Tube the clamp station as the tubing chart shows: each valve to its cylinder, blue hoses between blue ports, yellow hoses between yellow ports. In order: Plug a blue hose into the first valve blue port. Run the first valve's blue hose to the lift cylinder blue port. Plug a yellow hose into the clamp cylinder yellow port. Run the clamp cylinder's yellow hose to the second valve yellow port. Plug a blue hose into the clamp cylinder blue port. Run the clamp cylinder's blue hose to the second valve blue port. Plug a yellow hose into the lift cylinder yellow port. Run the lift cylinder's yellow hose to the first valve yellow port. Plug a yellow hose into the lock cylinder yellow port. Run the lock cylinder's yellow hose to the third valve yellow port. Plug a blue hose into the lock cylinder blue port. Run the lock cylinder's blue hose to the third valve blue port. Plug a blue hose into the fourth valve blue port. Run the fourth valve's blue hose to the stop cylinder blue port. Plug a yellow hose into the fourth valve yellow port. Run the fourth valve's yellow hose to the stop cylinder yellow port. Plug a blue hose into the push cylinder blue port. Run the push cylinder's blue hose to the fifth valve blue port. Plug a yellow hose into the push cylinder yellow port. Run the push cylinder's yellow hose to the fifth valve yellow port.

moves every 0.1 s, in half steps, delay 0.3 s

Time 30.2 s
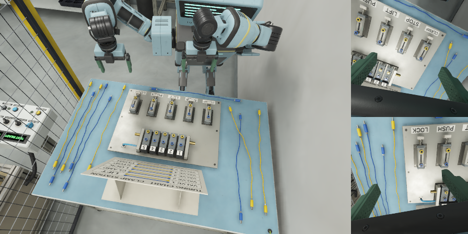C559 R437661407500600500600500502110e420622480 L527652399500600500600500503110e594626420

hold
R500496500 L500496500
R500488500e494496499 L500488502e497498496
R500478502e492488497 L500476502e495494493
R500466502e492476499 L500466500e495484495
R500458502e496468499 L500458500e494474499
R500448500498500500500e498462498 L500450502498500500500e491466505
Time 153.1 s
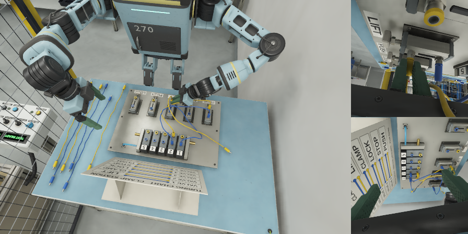C559 R438644341537593504490500600110e397612411 L499710400429569511484499401011e602636417

hold
hold
L498500500
L498498500
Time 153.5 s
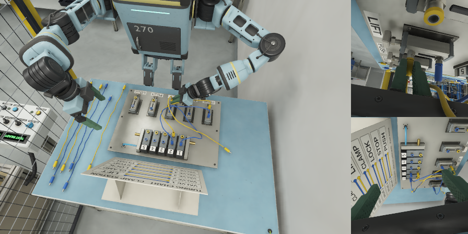C559 R437644341537593504490500600110e397612411 L499710400429570511484499401011e602636417

hold
hold
L498498500500500500517
hold
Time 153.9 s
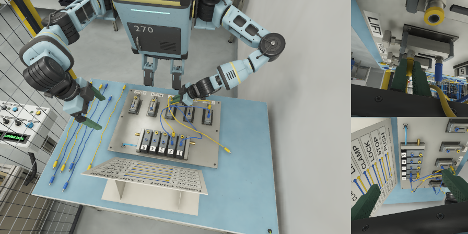C559 R438644341537593504490500600110e397612411 L499710400430570511484499401011e602636417

hold
hold
R500500500 L506492499
L516478498
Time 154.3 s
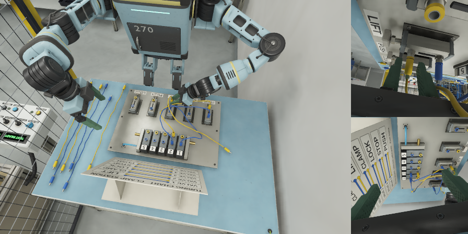C559 R437644341537593504490500600110e397612411 L499710400430570511484499401028e601635416

L524454497499500496500
L528432496499500492500
L526418497498502484500e518450518
L520418497497504474500e504442501
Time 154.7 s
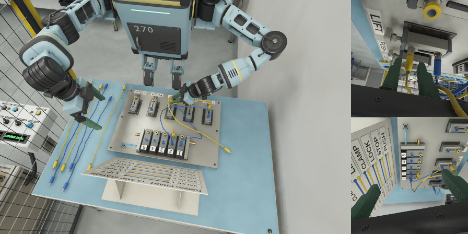C559 R437644341537593504490500600110e397612411 L501707400430571511485500401028e603635418

L517420494496504466500
L516424486495502462500
L523434477495502462500
L530442466493504463500
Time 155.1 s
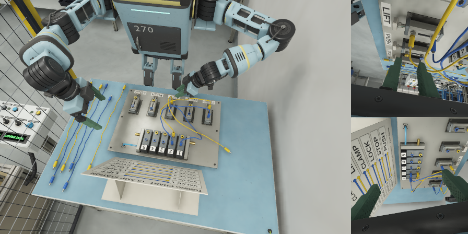C559 R437644341537593504490500600110e397612411 L506689399441580510483499401028e607625422

L536452455493504463500
L541464446493504463500e469456476
L543474442493504463500e464458474
L545480440493504463500e465460476
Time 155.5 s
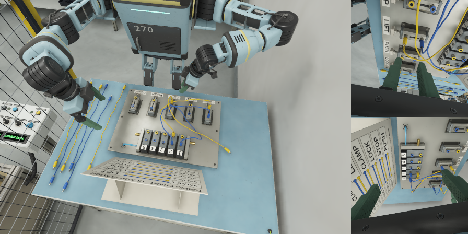C559 R437644341537593504490500600110e397612411 L511676393465593506481499402028e602614418

L547486439493504463510
L548492437491504463500
L548504437491504465500
L548516439491504465500
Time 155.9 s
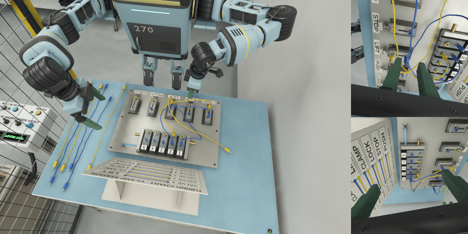C559 R437644341537593504490500600110e397612411 L521670380491600502478500402029e595605413

L549532443491502463500
L545544446489502463500
L540556450489504463500e458510469
L538564455489504463500e453514468
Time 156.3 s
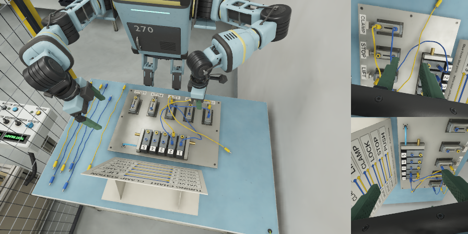C559 R437644341537593504490500600110e397612411 L531672367517598496475500403038e588602408

L537570461489504463500
L537572463489504465500e462550469
L538574467489504465500e462558471
L539578473487504465500e464566474
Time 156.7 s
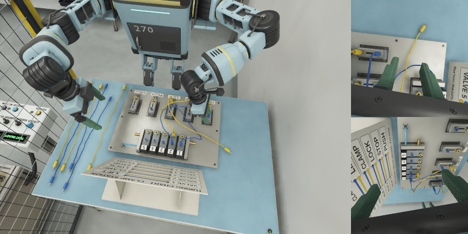C559 R437644341537593504490500600110e397612411 L540684357543590488473500404038e579604401

L540578479488504467500e469572480
L540580485490504469500e472572486
L537568489493504477500e483568494
L529554494494502487500e498554500
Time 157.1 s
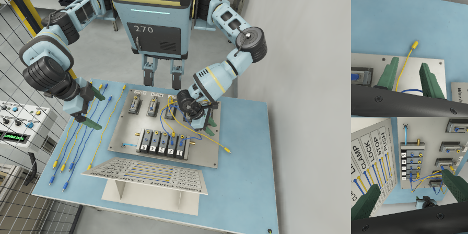C559 R437644341537593504490500600110e397612411 L549699350564574480470500405038e570615395

L518534498
hold
L500500498500500500500
hold
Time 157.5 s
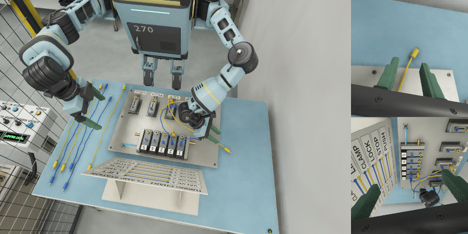C559 R437644341537593504490500600110e397612411 L556712348574563476469500405038e567629393

hold
L507506495500506498490
L515510490499514496500e515512508
L526514484497522494500e530520512
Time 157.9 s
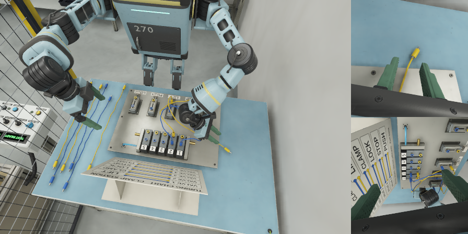C559 R437644341537593504490500600110e397612411 L556713348574563475469500405038e567631393

L533518477497528492500e537522517
L537526475497532492500e539526519
L537524471495532493500e539526523
L532534480495528493500e533532522
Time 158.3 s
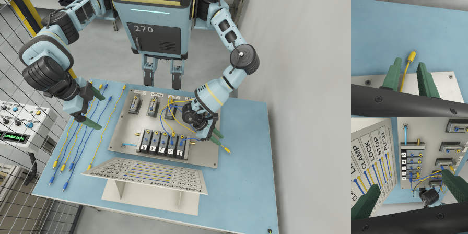C559 R437644341537593504490500600110e397612411 L560715345572560466457500410028e570633395

L524536483495522495500e525534519
L515534490498512498500e514532514
L507526495e503526510
L502516498498502500500e499516504
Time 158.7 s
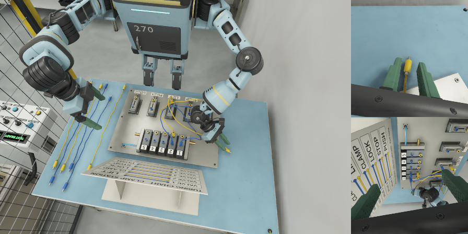C559 R437644341537593504490500600110e397612411 L567722340566555449439501421028e577639399

L500512500
L500508500
hold
hold
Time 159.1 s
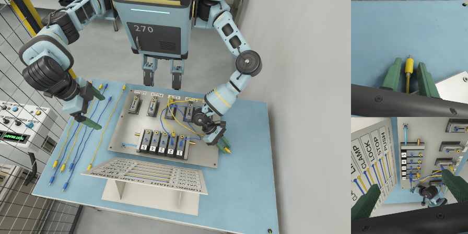C559 R437644341537593504490500600110e397612411 L569726339565554446436500423029e579644401

L500508500502500502472
hold
hold
hold
hold
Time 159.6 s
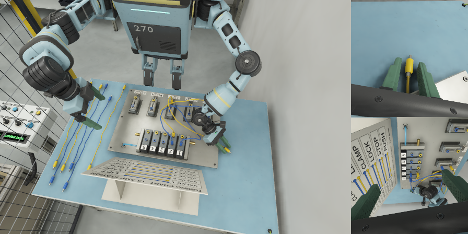C559 R437644341537593504490500600110e397612411 L569726339565554447436501423023e579644401

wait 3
L497500496
L497490496
L497470496501500504500
L496448501505498505500
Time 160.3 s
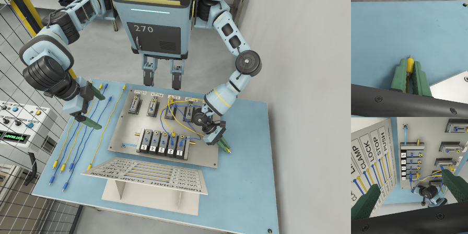C559 R437644341537593504490500600110e397612411 L569726339565554447436501423012e579644401

L490426499509498511500
L481416496514498516500
L473410493517496522500
L465408493519496524500e515442504
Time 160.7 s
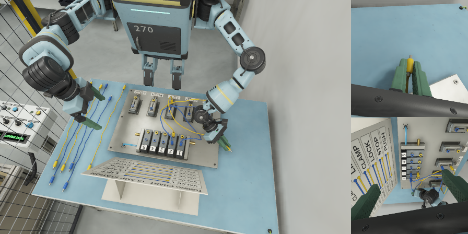C559 R437644341537593504490500600110e397612411 L568718339563558448436500423011e582640402

L459406491520496526500e504444499
L455408492520496526500e498450498
L453408492520496526500
L450410490520496526500
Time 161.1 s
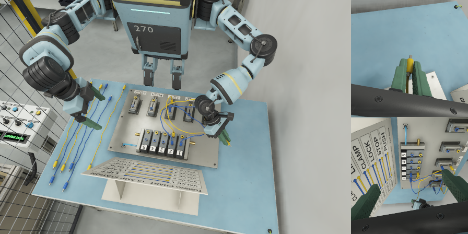C559 R437644341537593504490500600110e397612411 L561699337554573458438500421011e587629403

L447410493520496528500
L441412496520496528500
L434418505520496528500
L427428514520496530500
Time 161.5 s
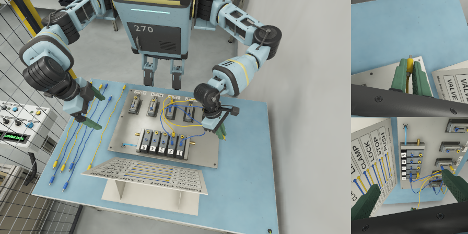C559 R437644341537593504490500600110e397612411 L551679336539587471441500419011e586619403

L419444527520496530500e470478486
L412462538522496531500e474482489
L411488542520496532500
L417516541520496532500
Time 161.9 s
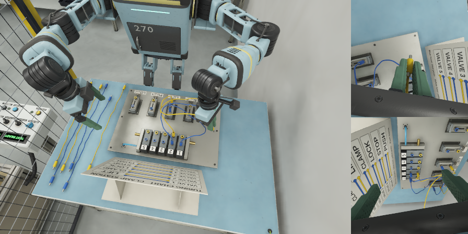C559 R437644341537593504490500600110e397612411 L536662337520597486444499417011e580613400

L434552535520494532500
L453576526520494532500
L472594516518496532500
L485602508518496530500e515564506
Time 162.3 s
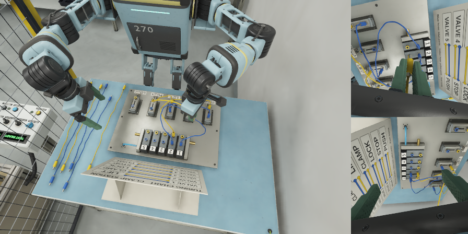C559 R437644341537593504490500600110e397612411 L518662346497600501446499416011e576613398

L494602501516496528500e511560507
L498594500511496523500
L500580500506498515500
L500564500503500508500
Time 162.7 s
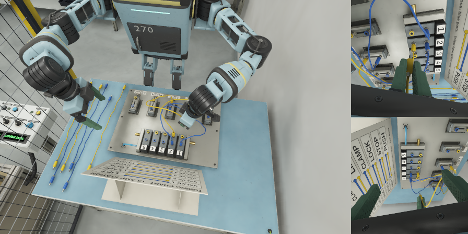C559 R437644341537593504490500600110e397612411 L512682349475596515449500414011e577626398

L500542500
L500524500
hold
hold
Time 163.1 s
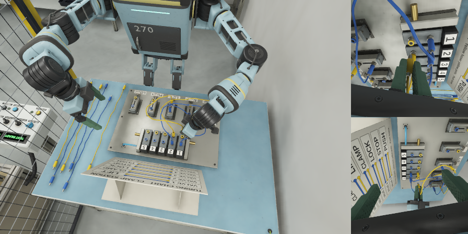C559 R437644341537593504490500600110e397612411 L512698349466592519450499413011e578636399

hold
L500500500
hold
hold
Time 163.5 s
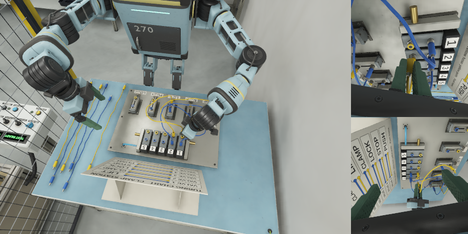C559 R437644341537593504490500600110e397612411 L512700349466592519450499413011e578638399

L500510500
L500522502
L500526502
L500520502
L500516500
